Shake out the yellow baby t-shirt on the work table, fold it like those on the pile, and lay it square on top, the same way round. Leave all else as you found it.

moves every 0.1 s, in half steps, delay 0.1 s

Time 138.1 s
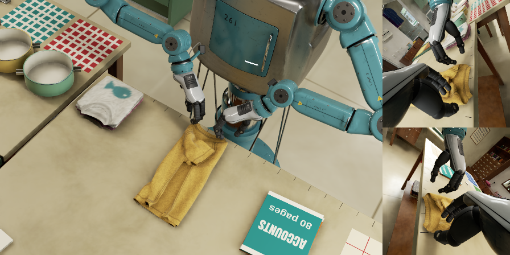C551 R535832534503600493542492410031t515524624i521570625m504570625e463781601 L562832517491600499599509511031t515476624i521430626m504430626e656778489

hold
hold
hold
R500510500 L497510501
R500520500 L497518501
R502528501 L497526501
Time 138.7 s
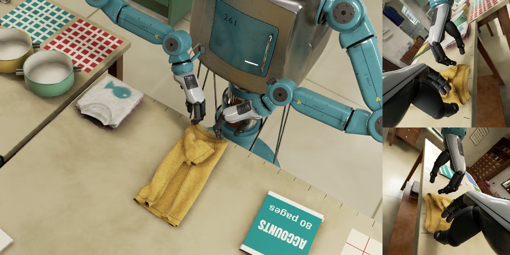C551 R536834534504600492542491410031t515524624i521570625m504570625e463781601 L562833518492600499599508513031t515476624i521430626m504430626e655779489

R502532501 L497532501
R503536499 L497534501
R503536499 L498532499
R503528499 L498526499
R501518498 L498518499
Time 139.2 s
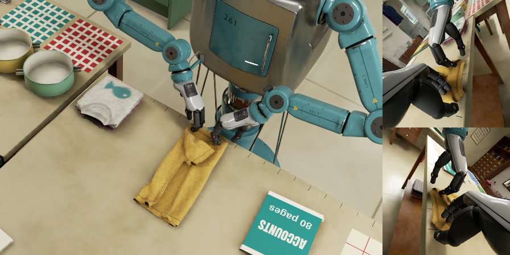C551 R536842534504600492542491410031t515524624i521570625m504570625e466785602 L561841519492600499599508513031t515476624i521430626m504430626e655782492

L499510502
hold
hold
R499506497t500503500i500498500m500498500 L498500499t500498500i500504500m500503500
Rt500505500i500496500m500495500 L496500498t500495500i500506500m500505500
R500504496 L495500497i500507500m500505500
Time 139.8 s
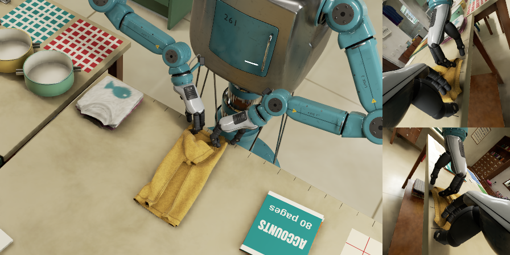C551 R536844534504600492542491410031t515523624i521569625m504570625e466785602 L561844519492600499599508513030t515476624i521431626m504431625e654783492

R503504495t500506500i500496500m500495500 Lt500496500i500507500m500506500
R503504493t500505500i500496500m500495500 L496500498t500496500i500507499m500506499
R503504493t500505500i500496500m500495500 L494500499i500507499m500506499e492498494
R501504494t500506500i500496500m500495500 L493500501t500496500i500506500m500505500
R501504494t500506500i500496500m500495500 Lt500496500i500504500m500504500
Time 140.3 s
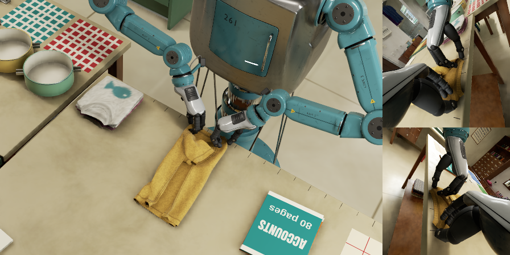C551 R537844532504600492542491410019t515528625i521563625m504562625e467786601 L560844518492600499599508513013t515469624i521442625m504440625e653784492

R501504494t500506499i500496500m500495500e500498491 L496500500t500496500i500505500m500504500
R501504494t500506499i500496500m500495500 L496500500t500496500i500506500m500505500
Rt500506500i500496500m500495500 Lt500496500i500505499m500505500
Ri500496500m500495500 Lt499495500i500506499m500505500
Rt500504500i500495500m500495500 Lt500495500m500506500
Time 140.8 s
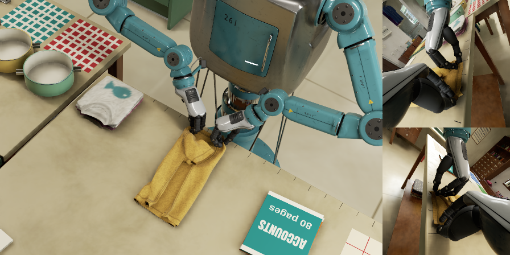C551 R538844531504600492542491410006t515536624i521557625m504555625e467785599 L559844518492600499599508513002t516464624i521449626m504445625e652784491

Rt500506500i500495500m500495500 Lt500493499m500506499
Rt500507500i500495500m500494500 Lt500495499i500501500m500502499
Rt500507499i500495499m500500499 Lt500490497i499505498m500504498
Rt500506499m500498499 Lt501486495i499508497m501505497
Rt501506498i500496499m500496499
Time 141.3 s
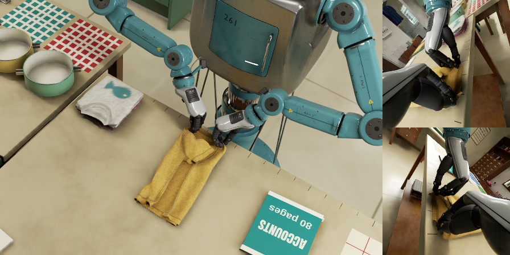C551 R538844531504600491542490410000t515542625i521551626m504550626e467785599 L559843518492600499599508513000t515463625i521450625m504448626e652784491

Rt501510496i499494498m500494498 Lt501487496
Rt501511496
Ri499492497
hold
hold
R496486498 L500484500
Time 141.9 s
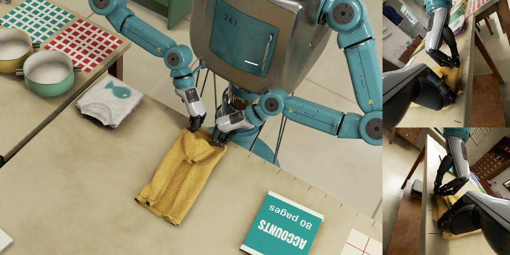C551 R538844531504600491542491410000t514544624i522550626m504547625e467785599 L559844518492600499599508513000t515460624i522452625m504449626e652784491

R495468496t503517493i498488495m501495498 L498468499t502482493i498511495m500507497
R495458493t505527487i497481491m501492496 L496460494t503472487i497518491m500510494
R494458490502500501500t506531484i497478489m501491495 L494460488t504468484i497520489m501512493
R491460487 L493460483501500498500
R492462480m501491494 L492460480m503511494
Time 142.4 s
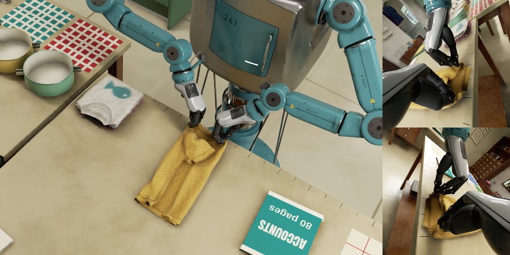C551 R536836530504600492542491410000t513547623i522550625m504546625e465782597 L558836517492600499599508513000t513458624i521453624m502450625e652781489

R491464478502500501500m500490494 L489462477
R492464476t500499500i499498499m498502500 L488464474
R487464472t501497501i499500500m499504501 L485464471501500498500i497519490
R483464467m500504501 L482464469
R482466464503502499500t502508497i499491497m500499499e490468471 L480466468e482472478
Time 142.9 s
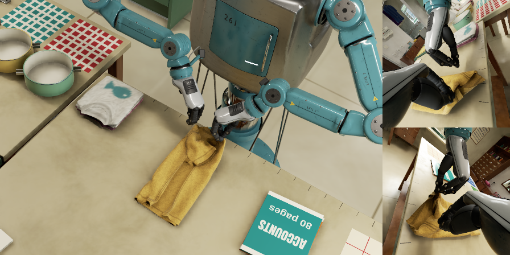C551 R534827524503600493542492410000t514546624i522552626m504548625e463777592 L555826511493600499599507513000t513456623i521453624m502450625e650776484

R483470463i499490496 L480470468t506471485i497520489m503512494
R479472461502500501500 L478472463
R477472460t502509497i498491496 L477474460499500497500m504513494
R474476458t502513495i498488495m501497498 L476476457
R474480456t503514494i498487495 L476480457t506471485
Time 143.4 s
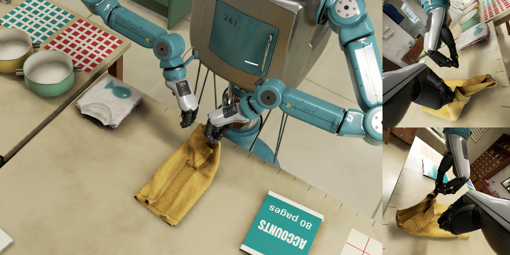C551 R529818514503600495542494409000t514547623i522552626m504548625e461770585 L550818502494600499599506513000t513456623i521454624m501450626e645769479

R475484455502500501500 L476482457t506470485i497520489m504513493
R476486453 L475482455
R477488451t502511495i497488495 L474486452501500498500
R475490450 L474488452
R474492452t502512495i497487495 L474492452
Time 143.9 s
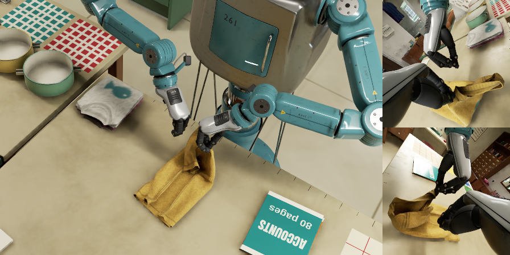C551 R522814502502600496542495409000t515548623i523552626m505548624e461765579 L544814490495600500599505513000t513456623i521454624m501450626e641765476

R476492457t503515494i498485494m500496498 L475498455
R484494472500500500500t502514494i498486494 L484500472
Rt502509496i498489495m500498498e502490492 L494500490
Rt502508497i498490496m500498499
Rt503515494i499485494m500496498
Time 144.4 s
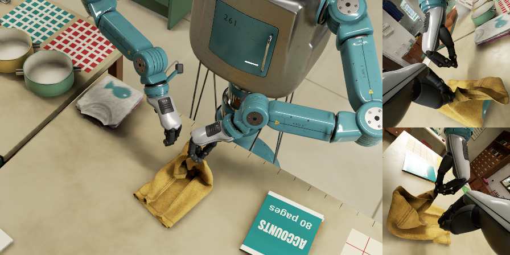C551 R518813493503600496542495409000t514548623i521553626m504548624e462762574 L539813481496600500599504513000t513456623i521454624m501450626e637763475

Rt504519491i498482492m501494497
Rt503513494i498487494m501496498
Rt502510496i497490496m500497499
R499502502t502514494i496488495m500495498
Ri497486494m500495497
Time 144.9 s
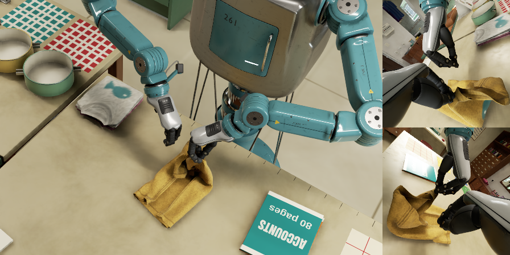C551 R518813493502600496542495409000t515549623i523551626m505549624e462762574 L539813481496600500599504513000t513456623i521454624m501450626e637763475

Rt502508497i497490496m500498499
Rt502507497i497491496
Rt502508497m501498499
hold
Rt503511495i498487495m501497498
Rt503513494i498486494m500496497
hold
Rt503514494i497485494m500495498
Rt503516493i497485494m501495498
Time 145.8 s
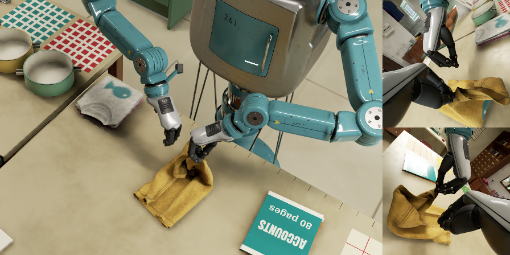C551 R517813493502600496542495409000t514549623i522552626m504549624e462762575 L539813481496600500599504513000t513456623i521454624m501450626e637763475

Rt503513494i498486494m501496498
Rt503505498i500491496m501498499
hold
Rt503512495i498488495m501496498
Rt503517492i497484493m501494497
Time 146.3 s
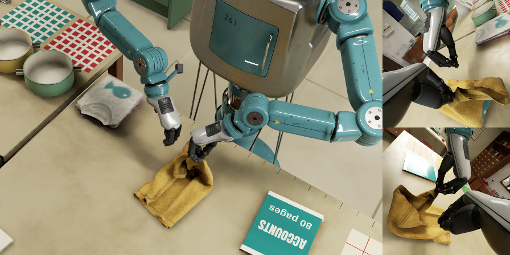C551 R517813493502600496542495409000t514548623i522552626m504549625e462762575 L539813481496600500599504513000t513456623i521454624m501450626e637763475

Rt503517492
Rt503515493m500495497
Rt503515493
Ri497486494
Rt503514493
Rt503514494
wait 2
Rt503512495i498487495m501496498
Rt503511495i498488495
Rt503509496i498489495m501497498
Rt503508496
Rt503513494i498486494m501496498
Rt504520490i498481491m501493496
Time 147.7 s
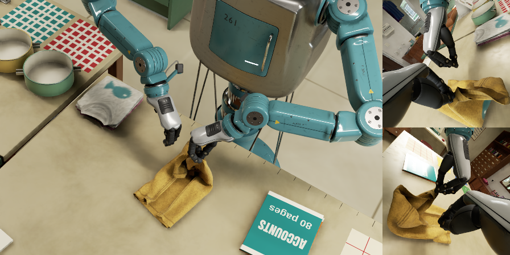C551 R517813493502600496542495409000t514549622i521552626m504549624e462762575 L539813481496600500599504513000t513456623i521454624m501450626e637763475

Rt504522489i498479490m501492496
Ri498480490m500492496
Rt504520490i498481491
Rt504518491i497483492m500493496
Rt504515493i497485494m501494497
Ri498485494
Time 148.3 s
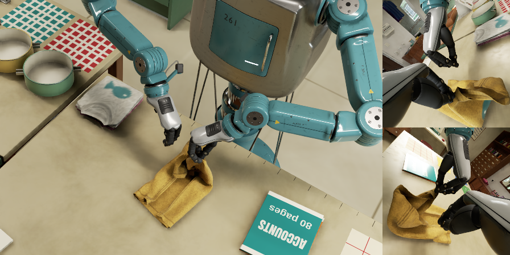C551 R517813493503600496542495409000t514550622i523550625m504549624e462762575 L539813481496600500599504513000t513456623i521454624m501450626e637763475

Rt503512495i496489495m501495498
Rt500497501i495502500m500501500
Rt500496501
Rt503512494i496491495m500495497
Rt505522488i497483491m501490495
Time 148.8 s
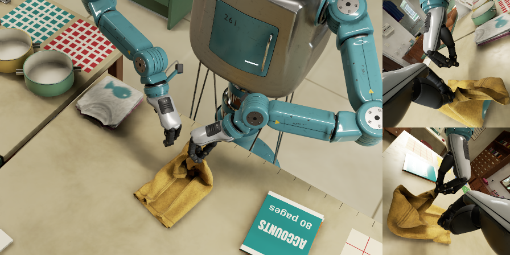C551 R517813493502600496542495409000t513551621i521548624m503550625e462762575 L539813481496600500599504513000t513456623i521454624m501450626e637763475

Rt506524487i498482490
R501500503t506521488i498484492 L504500506
R500498513t504507496i499495497m502498498 L514500522
R502496528t503485502i500512501m501511500 L521502539e516500503
R504494542t502475503i500519502m500519501 L526504548e518502504
R507494550498500499500t502472504i501519502m500516501 L527506549
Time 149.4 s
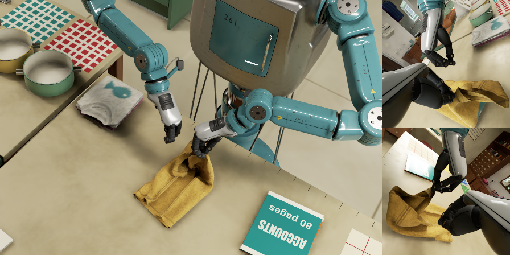C551 R518812497503600496542495409000t513551619i522550623m503554624e461762577 L542813487495600500599505513000t513456623i521454624m501450626e639763475

R509496551i500516502m501511501 L526512546
R508496548498500499500i499507500 L525516545499500502500
R510496547 L524522543
R513498546498500499500 L526524542
R515500543 L526524544502500501500
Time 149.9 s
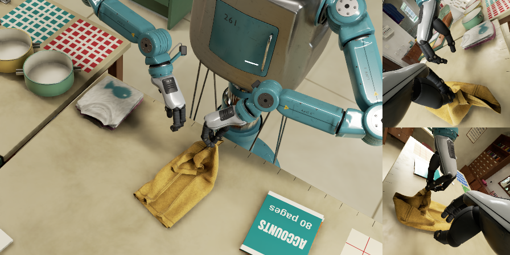C551 R520811509503600494542493409031t515524624i521570625m504570625e457763586 L548816498494600499599506513000t513456623i521454624m501450626e644767478

R517504542 L523526544
R518508540500500500500 L520528541
R518514540 L518530536
R518518540 L519532534499500502500
R520522541 L518532531
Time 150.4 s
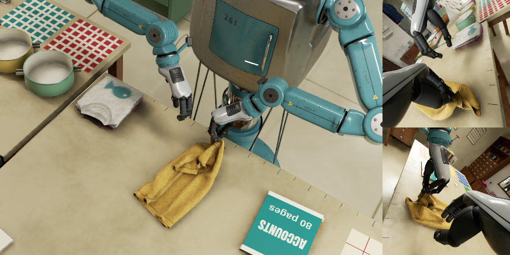C551 R524813521503600493541492409032t515523624i521570625m504570625e456766593 L554824509494600500599506513000t513456623i521454624m501450626e648773482

R522526537498500499500e504518520 L516534528
R523530536 L512536526
R523532536 L512540526e507520517
R521530535 L513540524499500502500e510518516
R518524527 L509536518
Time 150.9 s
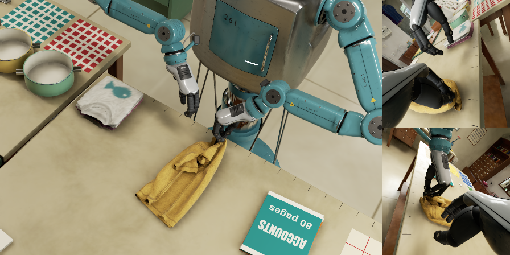C551 R530820530504600492541491409032t515523624i521570625m504570625e458772598 L558833516493600499599507513000t513456623i521454624m501450626e651779487

R512518517 L506528512
R505508507 L503514504
hold
L500500500
R500500500
R503502499498500499500 L501498498501502503500
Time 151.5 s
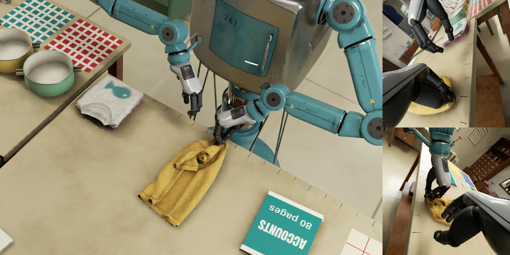C551 R532823534504600492541491409032t515523624i521570625m504570625e459775600 L559838518492600499599508513000t513456623i521454624m501450626e652782490

R506506496496502498500 L504494495500504504500
R513510491496504498500 L509488491499504506500
R520516487495504497500 L512484488500506509500
R521520484493506497500 L514482485499508511500
R523522485493506497500 L515482483498510513500
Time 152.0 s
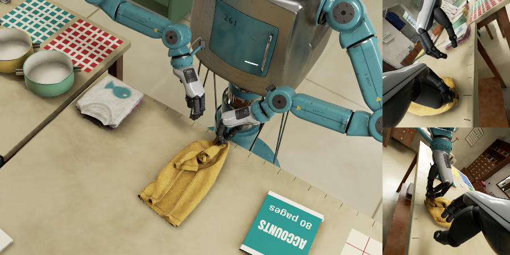C551 R535826532505599489539487409032t515523624i521570625m504570625e461778600 L561836517487599499599513509000t513456623i521454624m501450626e656779489

R526520484493506497500 L515482483498510513500
R527520482492506498500 L515484483500510513500
R526520484492506498500 L516484486501508512500
R519516489495504497500 L513488491500506509500
R510512494496502498500 L507492495499504506500
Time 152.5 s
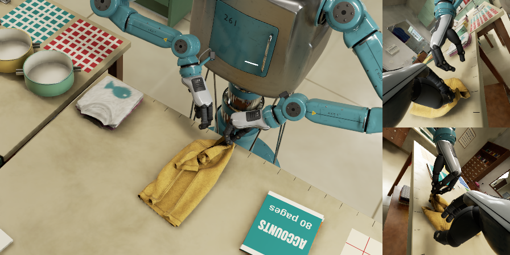C551 R542831528507598482534481408032t515523624i521570625m504570625e468787599 L564832513477597500597523502000t513456623i521454624m501450626e665771489

R504506495
R501502498 L501500498
hold
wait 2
R505502494500502500500t500504500i500496500m500497500 L500500500500502504500
R513502486t500508499i500495499m500497499 L503500499500502509500
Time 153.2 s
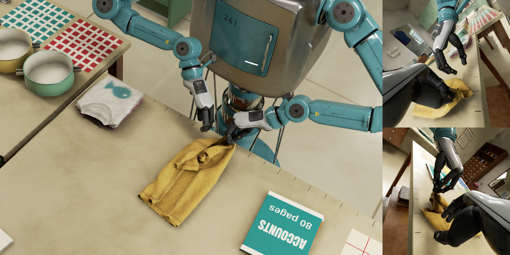C551 R543832526507598481533479408032t515523624i521570625m504570625e470789599 L565830512474597500597526500000t513456623i521454624m501450626e667769490

R520506481502504501500t500502500i500498500m500498500e518512473 L505498498500502513500
R523510480502506501500t500506499i500496499m500497499e523514471 L505498498501502516500
R520514481502506501500t501514496i500490497m500495498 L503498499500502518500
R519516483502504501500t500502500i500499500m500499500 L502500501501502516500
R517522484502506501500t500494501i500504501m500502501 L502500501499504515500
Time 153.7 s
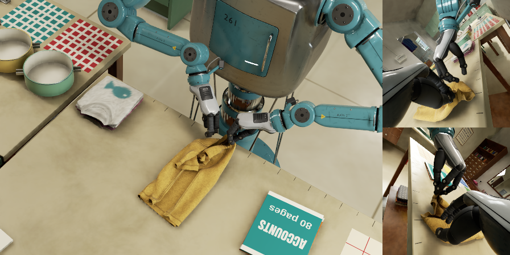C551 R548835522506598482529481406015t516533623i521562624m504565624e475792593 L565830512463593501593537498000t512455623i521454624m501450626e671769494

R514526485502506501500 L503502499500504513500
R509530491i500503501
R504532495t500498501
R501526498
R498518499500500500500
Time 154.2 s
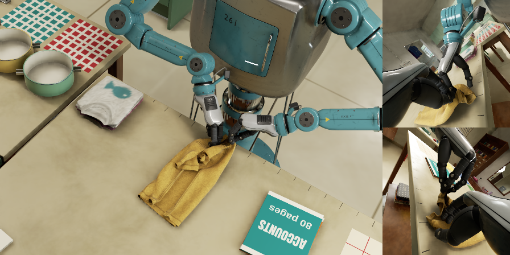C551 R551842519505598483526482405024t515527624i521566625m504566625e480796591 L565830512455589502589545496000t512455623i521454624m501450626e674770497

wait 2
R500506500
Rt500499500
Rt500503500i500497500m500498500
R498508499t500505500i500495500m500495500
R499508497i500495500
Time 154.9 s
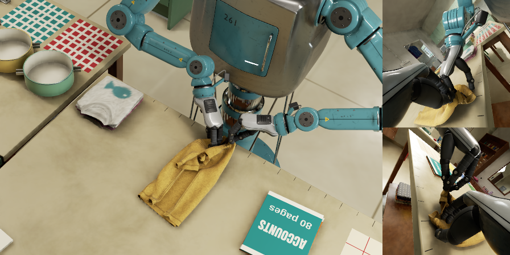C551 R551843519505598483527482405023t515528624i521566625m504566625e481796591 L565830512455589502589545496000t512455623i521454624m501450626e674771497

R500508496t500505500i500494500m500495500
R500508496t500504500i500494500m500495500
R500506496t500504500i500494500m500495500
Rt500505500i500494500m500495500
R500506496t500505500i500494500m500495500
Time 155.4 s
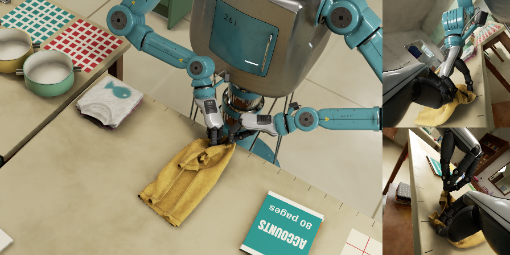C551 R551844518505598483527482405009t515534624i521557626m504558625e481796591 L565830512455589502589545496000t512455623i521454624m501450626e674771497

R500504496t500505500i500493499m500495500
R500506496t500506500i500493498m500495500
R500506496t500507499i500494498m500494499
Rt501504499m500494499
Rt501508498i499497499m500498499
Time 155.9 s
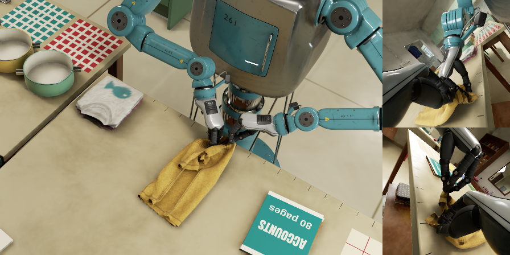C551 R551843518505598483527482405000t514536626i522551626m504551626e481797590 L565830512455589502589545496000t512455623i521454624m501450626e674771497

Rt501512496i499494498m500498498
R498508499t502516495i499492497m500497497
Rm500496498
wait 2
R495498502500494500500t502518494i498490496m501496498 L500500500499500497500
R490490506502488501500t503527489i498484493m501492496 L498500499498498495500
R486478511502482501500t505536483i497477489m501489494 L496500498500498491500
R483472516502478501500i499477488 L495500497501498489500
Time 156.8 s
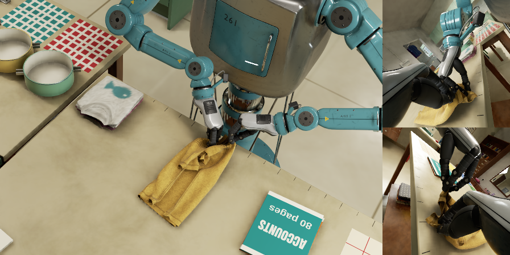C551 R550843518505599484531483406000t513537625i520551626m504551625e479795590 L565830512456590501590544496000t512455623i521454624m501450626e674770496

R482470514502474501500t506536482e453450486 L493498497501496485500
R481474511504472502500t505537482i498477488e454444480 L495498497500496482500
R478476509505470503500e459442480 L495498497499496479500
R478480509507468503500 L492498498499496479500e466492470
R476480508507468503500 L491498500500496478500
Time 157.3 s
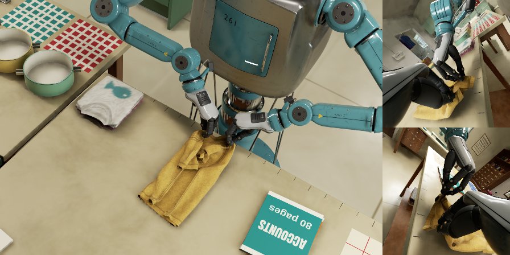C551 R545836521507599488552486416000t514538625i521551626m503550625e468783587 L564830511470595500595530500000t512455623i521454624m501450626e668768490

R474482507505472503500 L492500498502496479500
R478486505504478502500 L494500499501498485500
R483490503504484502500 L496500500499498488500
R491494500
R497498501502496501500
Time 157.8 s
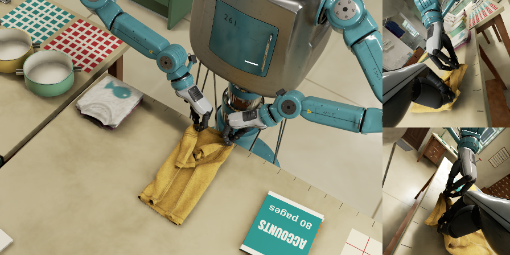C551 R540832523507600493570490429000t514538625i521551626m503550625e461769583 L563830511485599500599515502000t512455623i521454624m501449627e660768485

L498500499
hold
R498498499 L498498499
R496488494500502500500 L497488496501500498500
R494478490 L494478490
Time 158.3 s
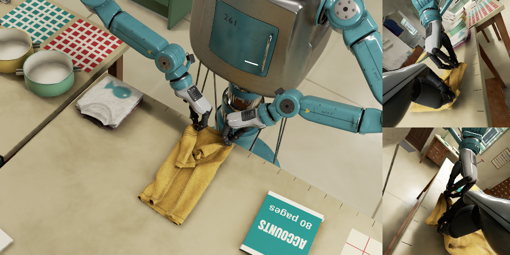C551 R539831523506600494571491431000t514538625i521551626m503550625e461767582 L563830511486599500599514503000t512455623i521454624m501449627e659768485

R492468485502502501500 L488468483499498497500
R488462479502504501500 L486462478500498496500
R486462473502504501500 L483460476500498496500
R485466471502504501500 L481462475500498496500
R482468469501504503500 L480464473
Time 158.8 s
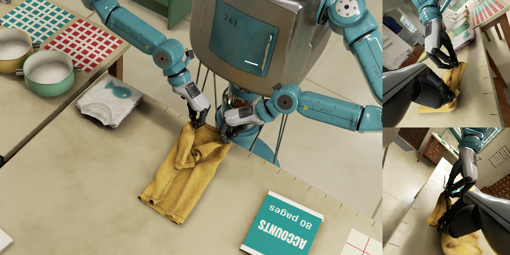C551 R537824520506600494570492429000t514538625i521551626m503550625e459762580 L561823507489599500599511504000t512455623i521454624m501449627e657763481

R479470470501506503500 L479466470499498497500
R477472469502506501500 L477468469500498496500
R475472468502506501500 L475472465
R476476466e500472487 L474476463501498498500
R480480464500504500500e500474487 L474478461501496498500
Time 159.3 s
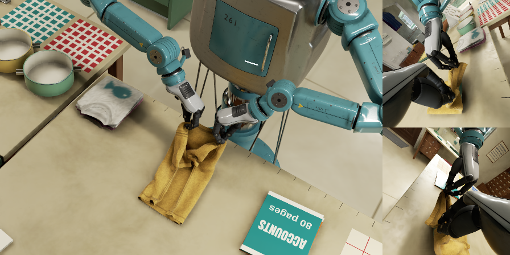C551 R531815511504600496566494425000t514538625i521551626m503550625e459755577 L554813498492600500600508505000t512455623i521454624m501449627e651758477

R479482461500506500500 L473480460499496497500
R476484462500506500500 L471482459
R474488461500506500500 L472486457499498497500
R474490461499504502500 L474490458501496498500
R479494465499504502500 L480494468500496500500e481488493
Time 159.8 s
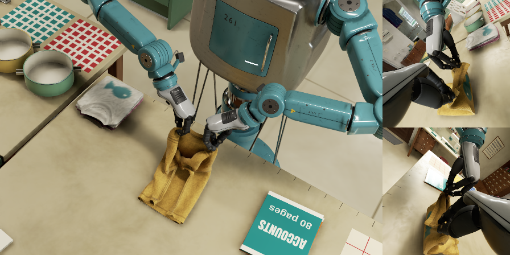C551 R525811501504600496562494422000t514538625i521551626m503550625e460750573 L547808488494600500600506508000t512455623i521454624m501449627e645755474

R485498475 L487496476
L493498488
R497500496
R500500500
hold
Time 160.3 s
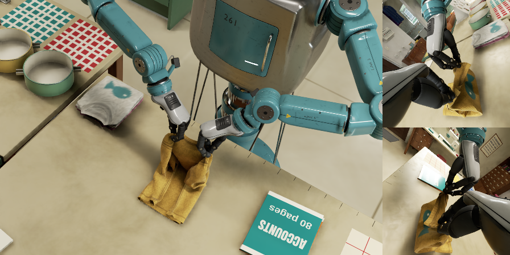C551 R522810495503600496561495421000t514538625i521551626m503550625e461750571 L544807482494600500599506510000t512455623i521454624m501449627e642753473

hold
R500500500
hold
hold
R498498499503506495500 L499500497505496498500
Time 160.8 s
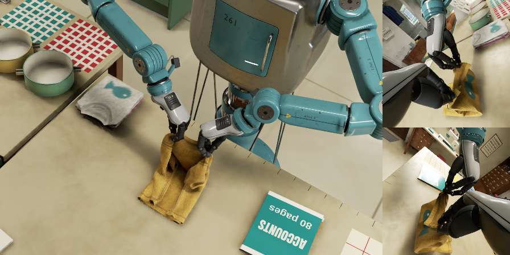C551 R522810495503600496561494421000t514538625i521551626m503550625e461750571 L544807482494600500599506510000t512455623i521454624m501449627e642753473

R495498496508512488500 L497500492510490498500
R491498491510518485500 L494498488514486498500
R490498488511522481500 L494498486519482498500
R491500487514524480500 L492498485521482497500
R489502486514524480500 L493500483520482496500
